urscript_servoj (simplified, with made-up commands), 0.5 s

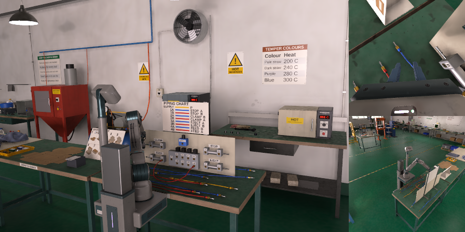R joints -46 31 -15 97 40 31 -55, 547 399 942, 26 43 -86, 86 -51 1, 34. Torso joints 455. Base. Camera -1316 -1062 1625, 85 50 -16, 50 -87 -3
servoj([-0.8073, 0.5368, -0.2604, 1.6924, 0.6977, 0.5348, -0.9628])
rq_move(177)
set_torso([0.455])
set_base([0.000, 0.000, 0.0000])

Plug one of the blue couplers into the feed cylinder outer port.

servoj([-0.7293, 0.7226, -0.1380, 1.4300, 0.6977, 0.7145, -1.2341])
set_base([0.000, 0.000, -0.0001])
